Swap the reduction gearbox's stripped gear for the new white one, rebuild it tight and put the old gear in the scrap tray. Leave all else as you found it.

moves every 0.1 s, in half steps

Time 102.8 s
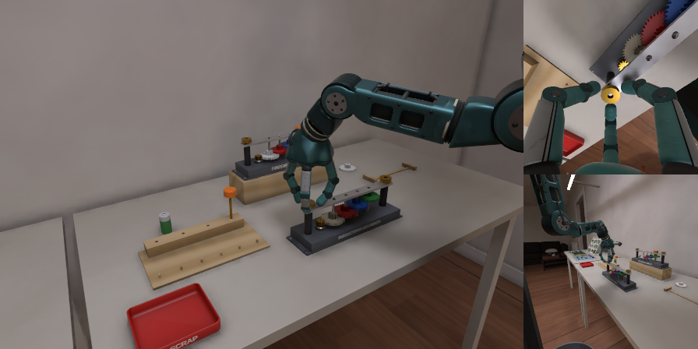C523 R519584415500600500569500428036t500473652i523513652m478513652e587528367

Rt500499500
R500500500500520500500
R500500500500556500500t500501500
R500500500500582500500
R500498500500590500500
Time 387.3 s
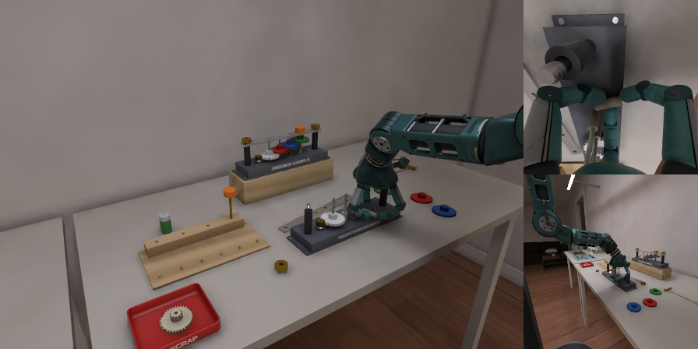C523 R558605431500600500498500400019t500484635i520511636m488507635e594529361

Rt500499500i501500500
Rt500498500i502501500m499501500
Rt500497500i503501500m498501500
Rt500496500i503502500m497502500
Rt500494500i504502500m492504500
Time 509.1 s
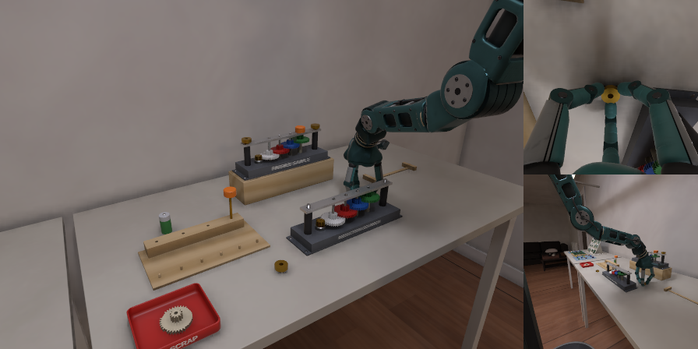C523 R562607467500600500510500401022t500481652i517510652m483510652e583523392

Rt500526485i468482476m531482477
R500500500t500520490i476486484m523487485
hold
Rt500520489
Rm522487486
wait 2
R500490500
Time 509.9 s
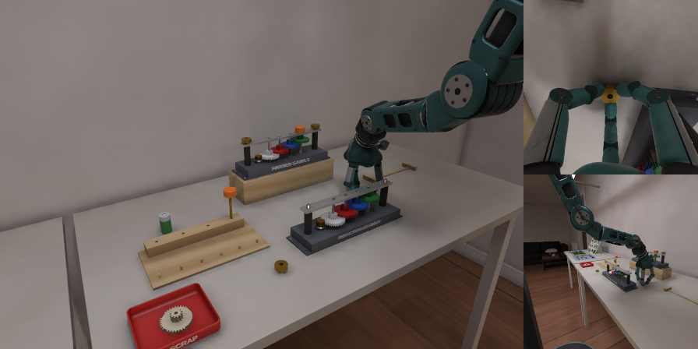C523 R562607467500600500510500401020t500481652i516509651m484509651e583523392

R498480499
R499474497
R501470498
R501464498
R502458496
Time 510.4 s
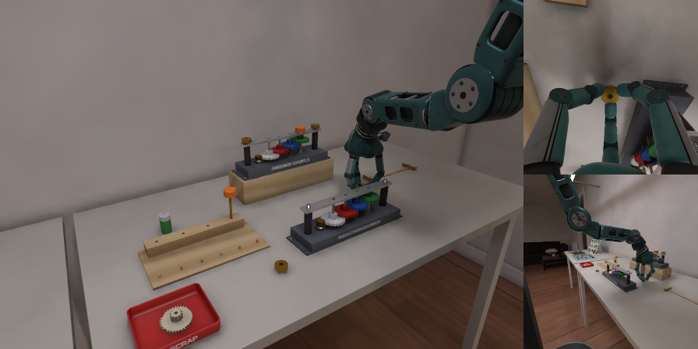C523 R561599467500600500510500401020t500481652i516509651m484509651e584524389

R503452493
R505448489
R505444483t500522487i476485483m523485484
R507442475t500525485i473483480m526483481
R510444467t500527483i470481476m530482477
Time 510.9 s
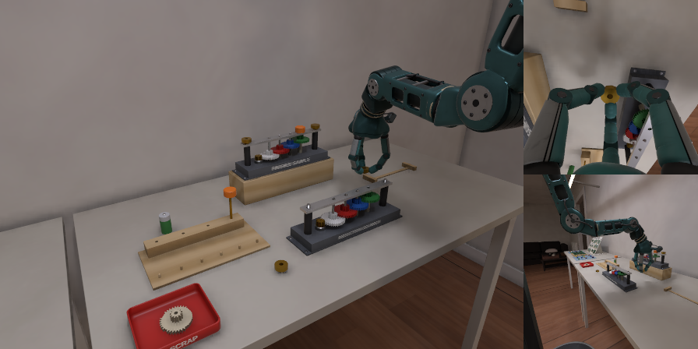C523 R563585463500600501510501401020t500481652i516509651m484509651e586526383

R515452459t500530480i467479472m533480473
R519472451t500531480i466479472m533479472
R518490447t500531479i465478470m534479471
R517498451t500530481i467479473m532480474
R514500458t500525486i473483481m526483481
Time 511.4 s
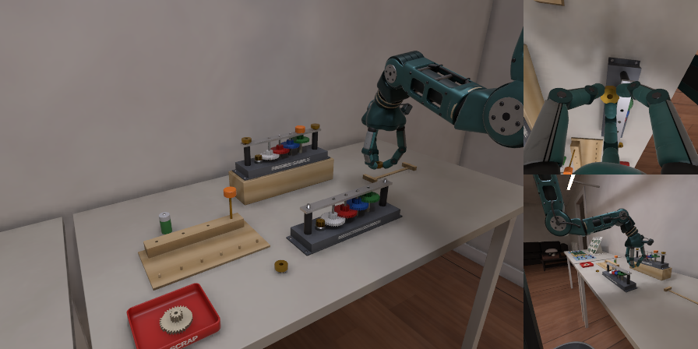C523 R567578450500600501510501401019t500481651i515509651m485509651e590529370

R510506467t500524486i475483482m525484482
R508510475i475483482m525484482
R506512485t500524487i475483482m525484483
R504510491t500524486i474483481m525483482
R502506494i474483481m525483482
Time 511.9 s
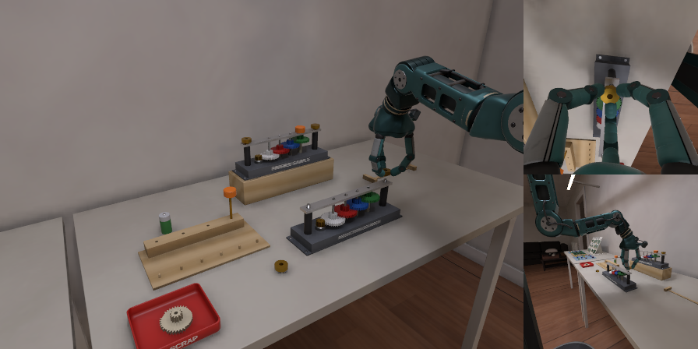C523 R569580444500600500510500401020t500481651i515509651m484509651e592529364

Ri475483482m525483482
Ri475483482m525483482
Ri475482482m525483482
Ri475482482m525483482
R500502500i475482482m525483482
R500504500i475482482m525483482
R500504500i475482482m525483482
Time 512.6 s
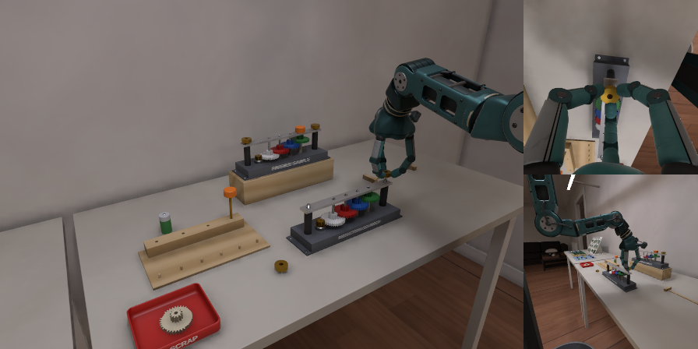C523 R570581444500600500510500401020t500481651i515509651m484509651e592529364

R500504500i475482482m525483482
R500506500i475482482m525483482
R500508500i475482482m524482482
R500508500i475482482m524482482
Ri475482482m524482482
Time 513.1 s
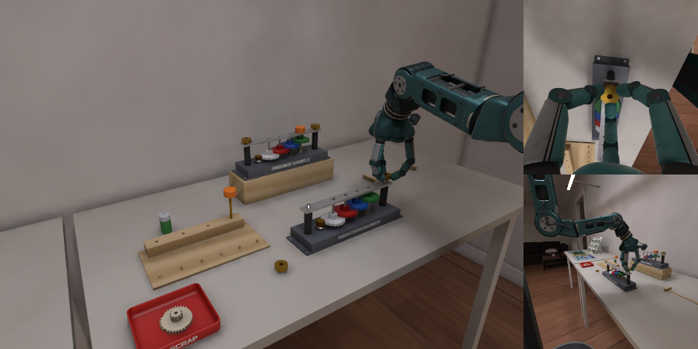C523 R570583444500600500510500401020t500481651i515509651m484509651e592529364

R500502500t500526485i473481480m526481480
R500504500t500524486i475482482m524482482
Ri475482482m524482482
Ri475481482m524482482
Ri475481482m524482482
Ri475481481m524482482
R499500502500504500500i475481481m524482482
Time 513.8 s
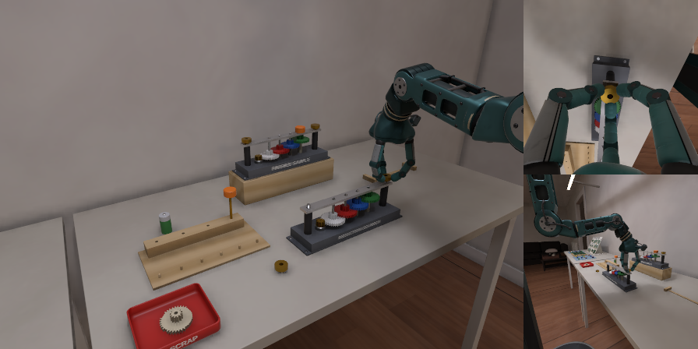C523 R570583444500600500510500401020t500481651i516509651m484509651e592529364

R499500502500522500500t500526484i473480479m526481480
R497500501500542500500t500529482i470478475m529479476
R497500501500552500500t500532479i467477471m533477472
R497500501500554500500t500533477i465476468m534477469
R497500501500556500500i465476468m534477469
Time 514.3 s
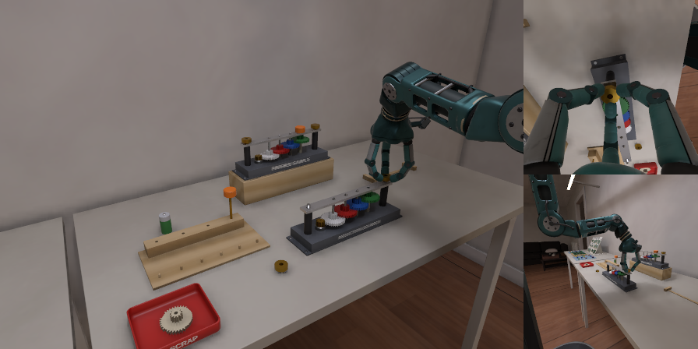C523 R570583444500600501475501403019t500481651i515509651m485509651e591529366

R497500501500556500500t500533478i465476469m534477470
R497500501498554499500i465476468m534477469
R497500501498554499500t500534477i465475468m534476469
R497500501500554500500i465476468m534476469
R498500499500554500500i465476468m534476469
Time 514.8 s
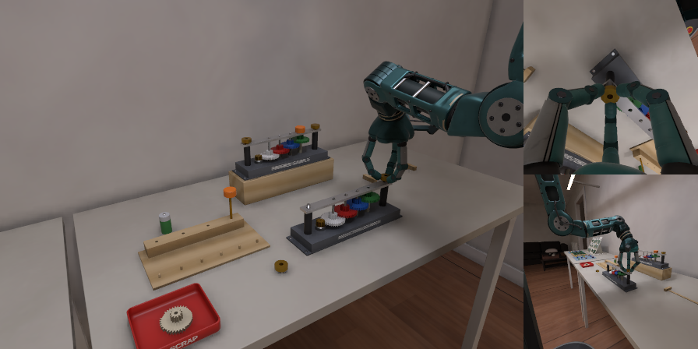C523 R569583444500600500434501425019t500481651i515509651m485509650e588528372

R498500499499554502500t500533477i465476468m534476469
R499500502497556501500i465476468m534476469
R499500502498556499500i466476468m534476469
R498500499500554500500t500534477i465475468m534476469
R498500499500554500500t500534476i465475467m535476468
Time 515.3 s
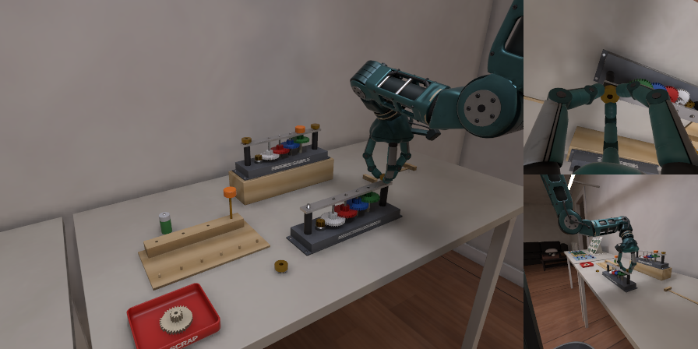C523 R569583444500600501404501471019t500481651i515509651m485509650e583527380

R500502500497550501500i465475467m535476468
R500500500497532501500i465475467m535476468
Ri465475467m535476468
R500500500500502500500t500533478i467476470m533477471
Rt500528483i472479478m527479478
Rt500520490i480485487m520485487
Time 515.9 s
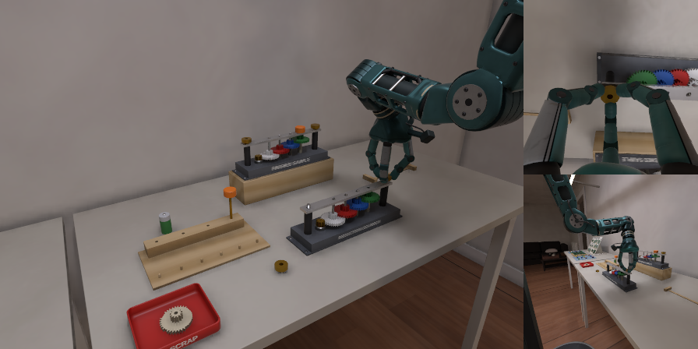C523 R569583444500600500400500495019t500481651i515509651m485509651e582526384

Rt500507497i493494496m507494496
Rt500499500i499500500m501500500
R500502500i501500500m499500500
Rt500499499i501500499m499501499
Rt500499499i501501499m499501499
Rt500498500m499501500
Ri501501500
R500500500500494500500
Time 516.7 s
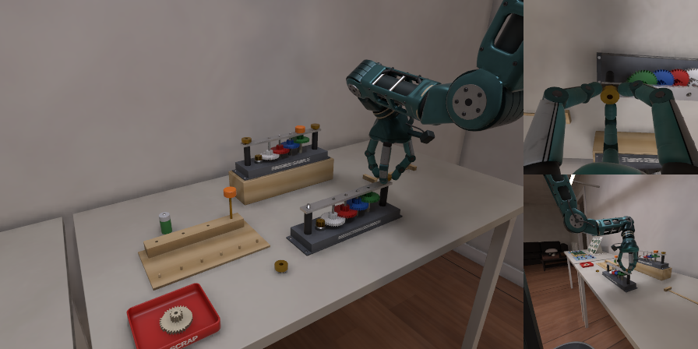C523 R569584444500600500400500494027t500477651i518511651m482511651e582526384

R500498500500464500500t500501500
R498498499500432500500t500499501i502501501m498501501
R501498498500416500500i502501501
R503500499500414500500t500499500
R503500499500414500500
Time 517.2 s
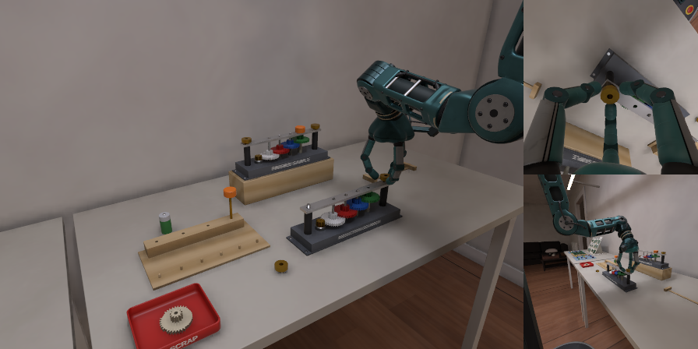C523 R569584444500600499425500434030t500476652i520512652m480512652e586528375

R500500500502414501500t500499500i502501500m498501500
R500500500502414501500
R502500501502414501500
R502500501502414501500
R500500500500420500500t500499500
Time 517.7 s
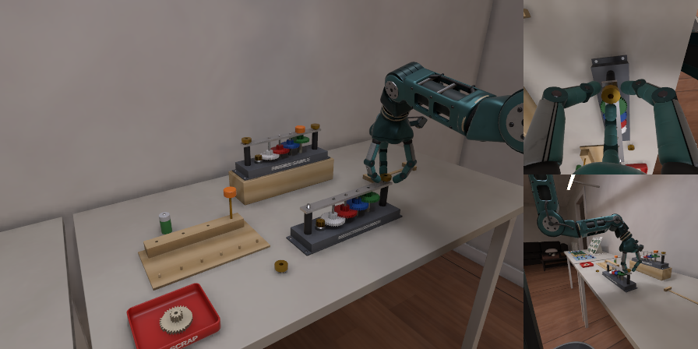C523 R569584444500600500495500400034t500475652i522513652m478513652e592529365

R500500500500450500500
R502498501502482501500
R502500501
Rt500502501i499499501m501499501
Rt500504501i497498501m503498501
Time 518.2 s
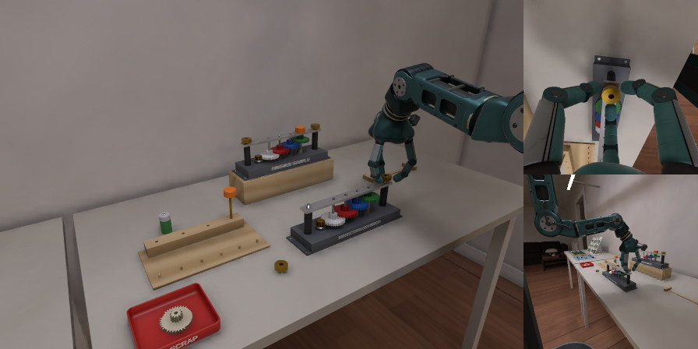C523 R570583444500600500510500401033t500475653i522512652m479512653e592529364

Rt500505500i496498500m504498500
Rt500506500i495497500m505497500
Rt500505498i494496497m506496497
Rt500516492i480488488m520488488
R500500500500504500500t500523486i471483479m529483479
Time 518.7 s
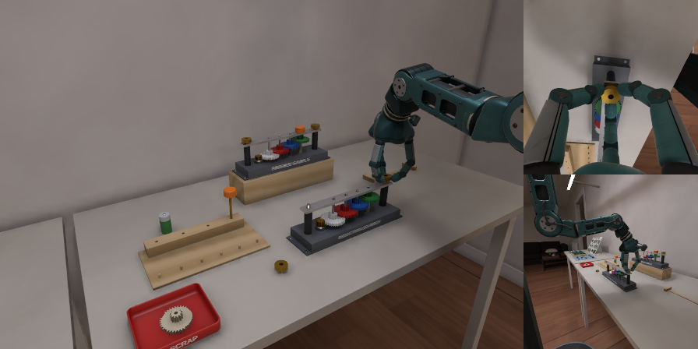C523 R570584444500600500510500400021t500482652i517510652m484509651e592529364

R498500499500522500500t500523486i471483479m529483479
R498498499500542500500t500519490i476486485m524486485
R500498500500552500500t500521489i474485483m525485483
R500498500500554500500t500526485i470482478m530483478
R500498500500554500500t500525485m529483478
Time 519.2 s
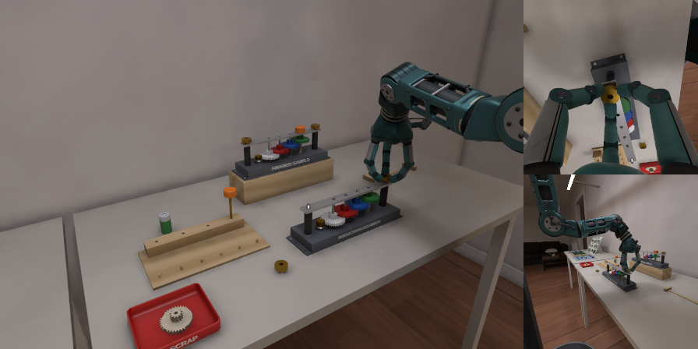C523 R570584444500600500469500405020t500482651i516509651m485509651e591529366

R500498500500554500500t500522488i474484482m526485482
R498498499500554500500
R498498499498554499500
R498498499498554499500t500524486i472483480m528484480
R498498499500554500500t500527484i469482477m531482477
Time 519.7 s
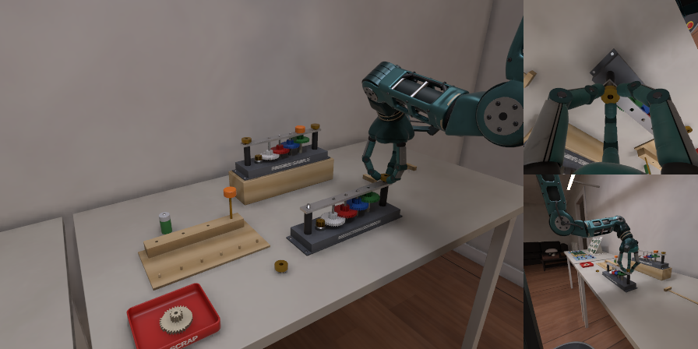C523 R569584444500600500427500432020t500481651i516509651m485509651e588528373

R498498499500554500500t500522487i474484482m526484482
R498498499500554500500t500524487i473483481m527484481
R498498499500554500500m527484481
R498498499498554499500t500527484i470481477m530481477
R498498499497554501500t500530481i467480473m533480473
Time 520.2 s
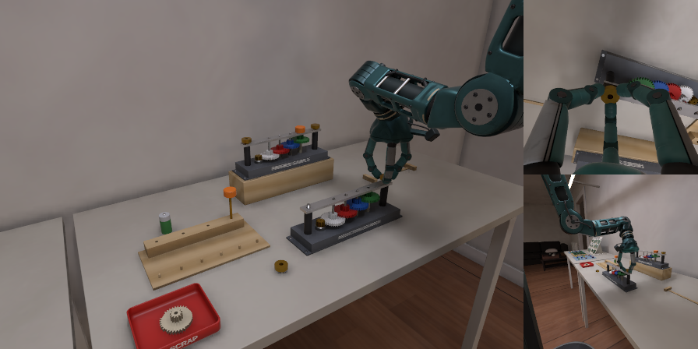C523 R569584444501600500403501476020t500481651i516509651m485509651e583527380

R500498500499550502500t500531480i466479471m534479471
R500498500500530500500i466479472m534479471
Rt500529482i468480475m532480474
Rt500523487i474484482m526484482
Ri476484483m524484483
Rt500522488i476484483m524484483
Ri476484483m524484483
R498498499i475484483m524484483
R498496499t500523487i476484483m524484483
Ri476484483m524484483
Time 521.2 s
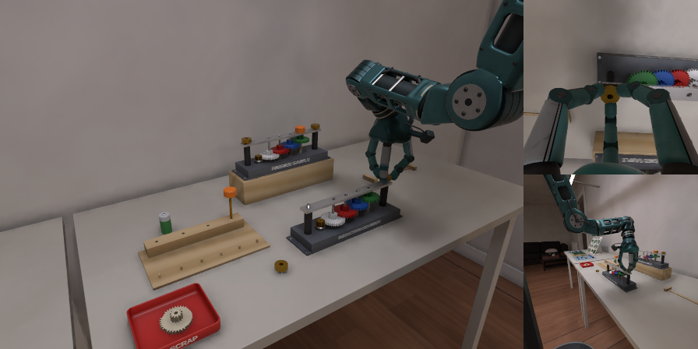C523 R569584444500600500400500494020t500481651i516509651m485509651e582526384

Rt500526485i472482479m528482479
Rt500525485i473482480m527482480
Rt500525486i474482481m526482481
Rt500513494i486490492m514490492
Rt500501500i499500500m501500500
Rt500499500i501500500m499500500
Rt500499499i501501499m499501499
Rt500499499i501501499m499501499
Rt500499499i502501499m498501499
Rt500498500i502501500m498501500
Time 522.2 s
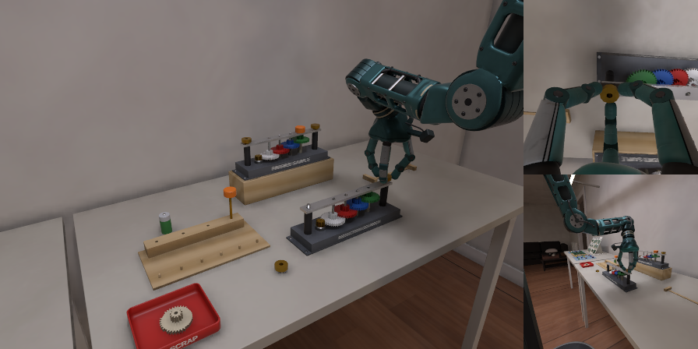C523 R569583444500600500400500494026t500477652i518511651m482510651e582526384

hold
R501500498500482500500
R501500498500448500500i502501501m498501501
R501500498500422500500t500499500m497502501
R501500498500414500500t500499501i502501501
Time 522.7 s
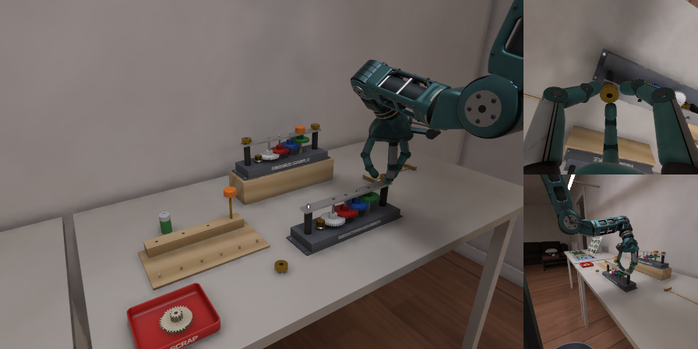C523 R569583444500600500411500454032t500475652i521512652m479512652e584527379

R501500498500414500500
R503500499500414500500
R502500501502414501500t500499500
R502500501502412501500
R503500499500414500500
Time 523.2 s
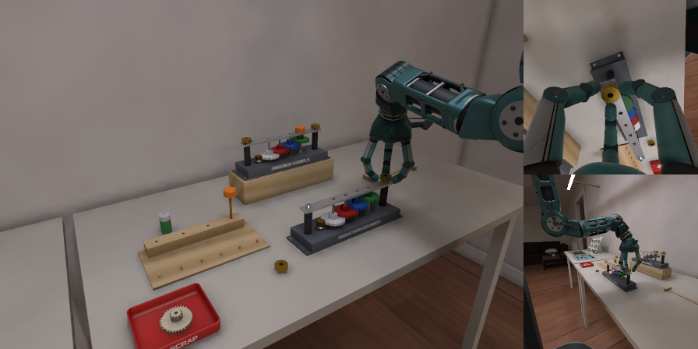C523 R569583444500600500472500404034t500474653i521512652m478513652e590529368

R503500499500414500500
R502500501502434501500
R501498503502468501500
R500500500
hold
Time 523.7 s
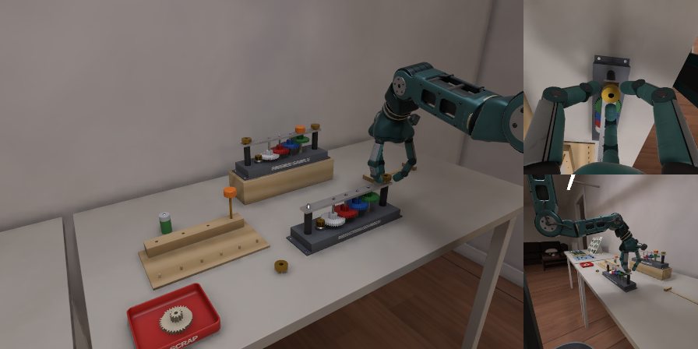C523 R569583444500600500510500400034t500474653i521512652m478513652e592529364

R500500500500500500500t500505500i497498501m503498501
R500500500
Rt500505500i496498500m504498500
hold
Rt500509496i487492493m512493494
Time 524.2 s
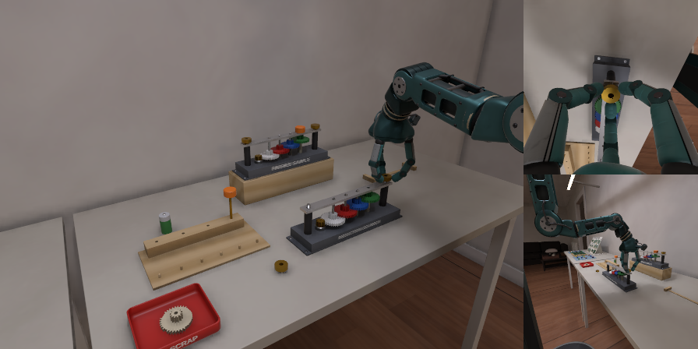C523 R570583444500600500510500401025t500480653i519511653m482510652e592529364

Rt500519491i476486485m523487486
Rt500518490i476486485m522487486
Rt500520489i474485483m524486484
R500498500500512500500
R500498500500534500500
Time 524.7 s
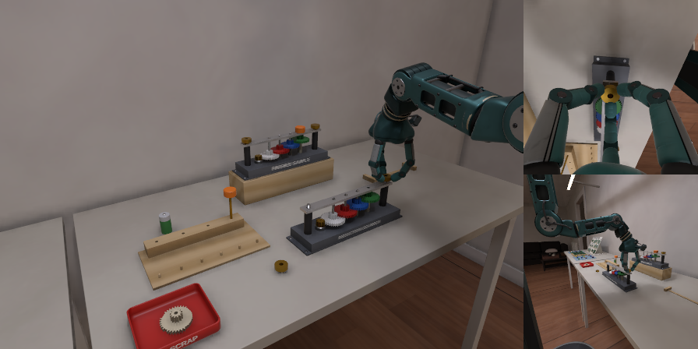C523 R570583444500600500503500400020t500481652i516509652m485509651e592529364

R500498500500548500500t500520489
R498498499500552500500
R498498499500554500500
R500498500500554500500
R500498500500554500500t500523487i472483480m526484481
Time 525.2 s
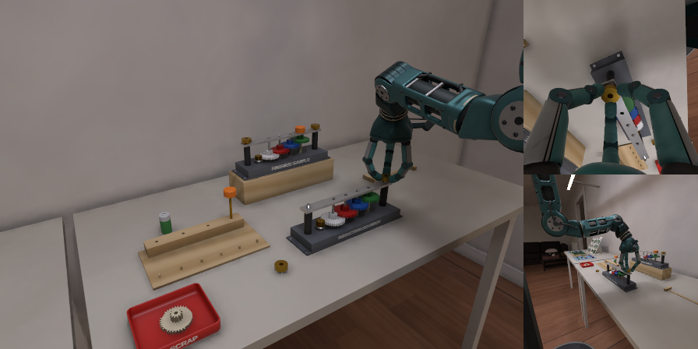C523 R569583444500600500460500408020t500481652i516509652m485509651e590529368

R498498499500554500500t500520489i475485484m523486485
R498500499500554500500
R500500500500554500500t500522488i474484482m524485483
R498498499498554499500t500525486i471482479m527483480
R498498499498554499500t500520489i476485484m523486485
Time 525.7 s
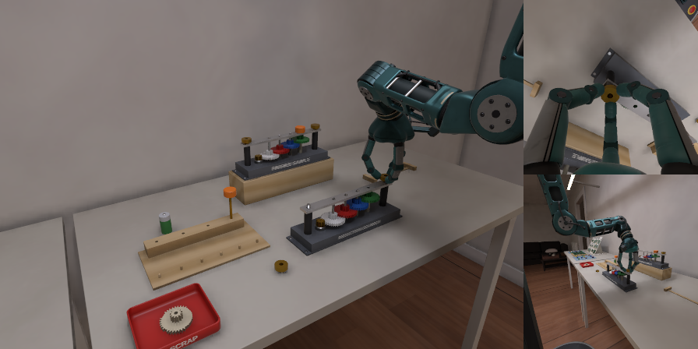C523 R569583444500600500417501444020t500481652i516509651m485509651e586528375

R498500499500554500500i476485484m522486485
R498500499500554500500t500523487i473483481m525484482
R500498500499554502500t500522487i475484482m524485483
R500500500497554501500t500525485i471482478m527483479
R500500500498540499500t500524486i472482480m526483481
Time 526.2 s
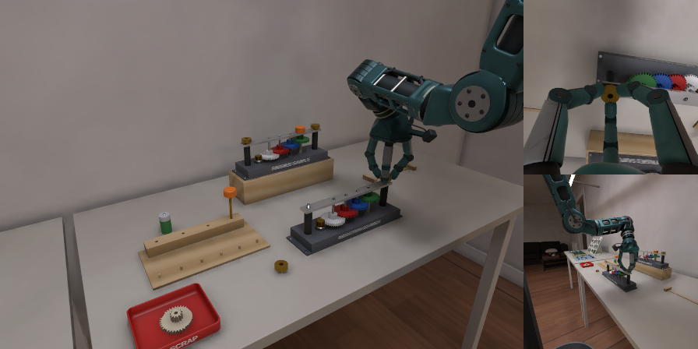C523 R569584444500600500400500490020t500481651i516509651m485509651e582526383

R498498499500518500500t500522488i475484482m524485483
R499498497500504500500i474483482m524484483
Rt500524486i473482480m526483481
Rt500527484i469480476m530481477
Rt500515493i483489490m516490490
Rt500499500i500500501m500500501
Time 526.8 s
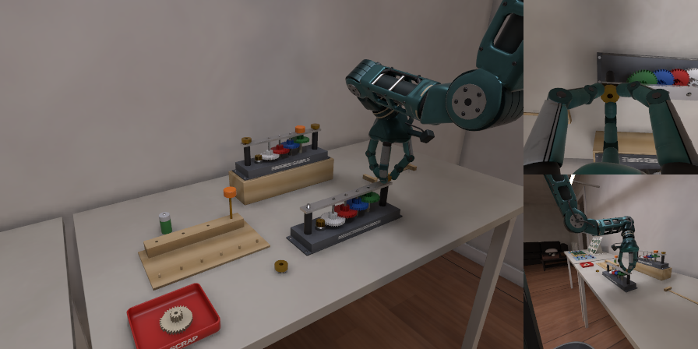C523 R569583444501600500400501495020t500481651i516509651m485509651e582526384

Ri501500500m499500500
Rt500499500i501501500m499501500
Rt500499499i501501499m499501499
Rt500498499i502501499m499501499
Rm498501499
hold
R500500500500482500500t500499501i502501501m498501501
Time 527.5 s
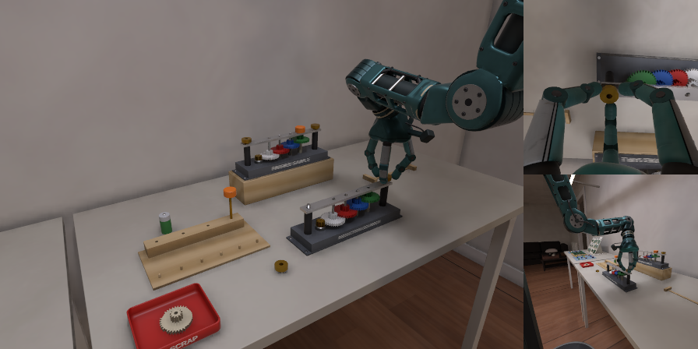C523 R569583444500600500400500495028t500477651i519511651m481511651e582526384

R500500500500446500500t500499501i503502501m498501501
R500500500500422500500t500499501m498501501
R503500499500414500500t500499501m498501501
R503500499502414501500
R503500499502414501500t500499500
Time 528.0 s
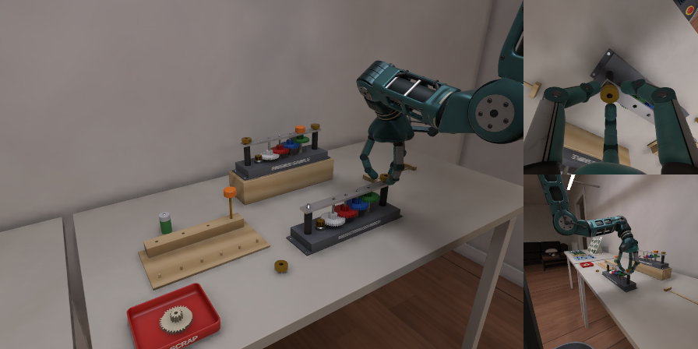C523 R569583444500600499420500440033t500475652i522513652m479512652e587528374

R500500500500414500500
R500500500500414500500
R502500501500414500500
R503500499502414501500
R502498501502434501500
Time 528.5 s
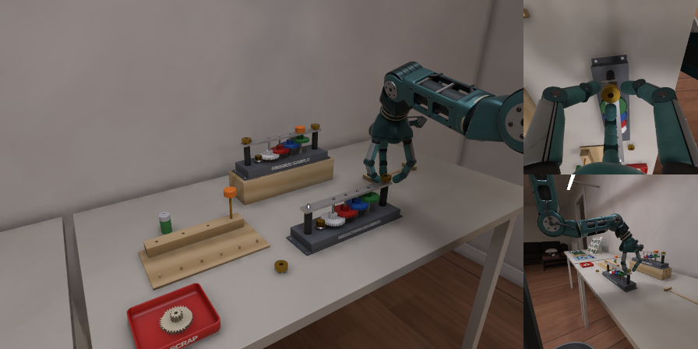C523 R569583444501600500496500400034t500474652i522513652m478513652e592529365

R502498501502468501500
hold
hold
Rt500505500i496498500m504498500
hold
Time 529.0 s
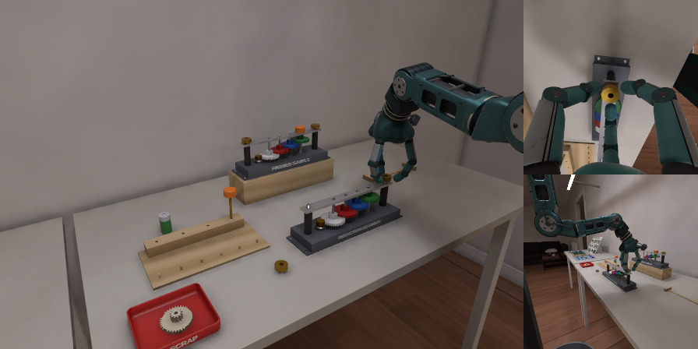C523 R569583444500600500510500401033t500475652i521512652m479512652e592529364

Rt500505500i496498500m504498500
R500500500t500504500i496498500m504498500
Rt500510496i487493494m513493494
Rt500520489i475486484m524486484
R500500500500512500500t500523487i472484480m527484480
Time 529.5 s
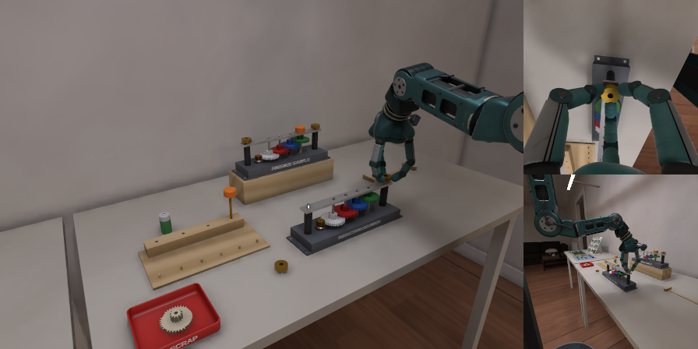C523 R570583444500600500510500400022t500481652i517510652m484509652e592529364

R500500500500532500500t500521488i474485482m525485482
R500498500500548500500i475486484m524486484
R500498500500554500500
R500498500500554500500i475485483
R498498499500554500500m525486483
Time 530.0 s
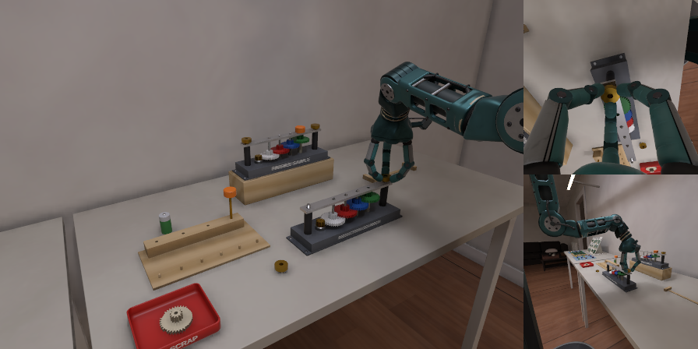C523 R570583444500600500474500403020t500481652i516509651m485509651e591529366

R498498499500554500500
R500498500500554500500
R500500500498554499500t500522488m525485483
R498500499498554499500
R498500499500554500500
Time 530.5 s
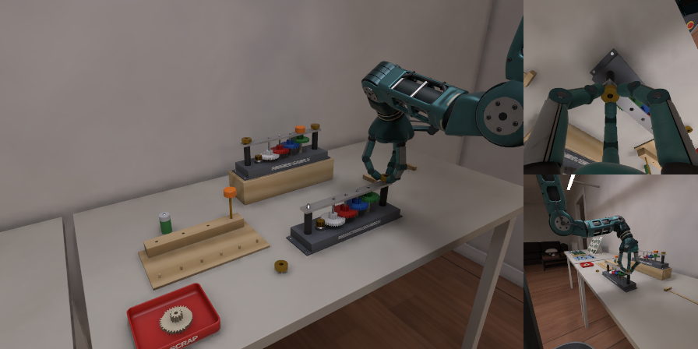C523 R569584444500600500427501432020t500481652i516509651m485509651e587528373

R498500499500554500500
R498500499499554502500i475485483m524485483
R498500499497554501500i475484482m524485483
R498500499498552499500t500525485i472483479m528483479
R498500499500552500500t500528483i469481475m531481476
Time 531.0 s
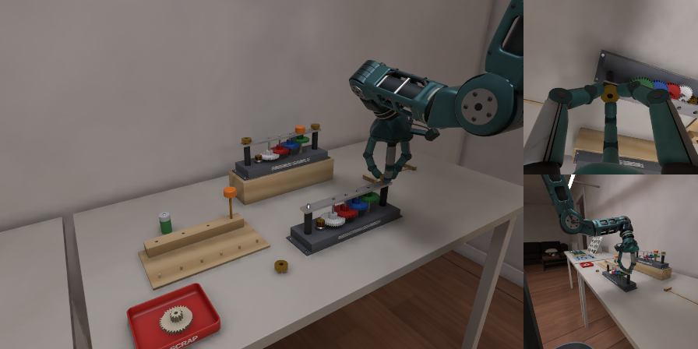C523 R569584444500600500403500476020t500481652i516509651m485509651e583526381

R498500499500542500500t500531480i466479471m534480471
Ri465479471m534479471
R498498499497504501500t500527484i471482478m529482478
Rt500523487i476484483m524485483
Rt500526484i472482479m527483479
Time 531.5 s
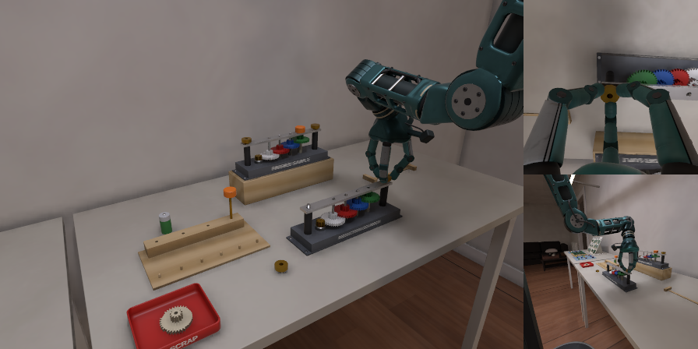C523 R569584444500600500400500495020t500481652i515509651m485509651e582525385

Rt500514493i485490491m515490491
Rt500501500i499500500m501500500
Rt500499500i501500500m499500500
Rt500499500i501501500m499501500
Rt500499499i501501499m499501499
Rt500499499i502501499m498501499
Rt500498500i502501500
Rm499501500
